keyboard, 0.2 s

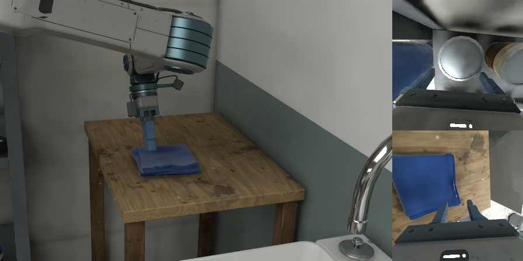R -91 513 1244, 15 93 -33, 21 -35 -91, 46. L -1258 458 1219, 0 100 0, 94 0 33, 110. Camera 1439, 2 35 94, 100 -4 0

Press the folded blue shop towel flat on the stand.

R> d9 r28 w34 i2 z13
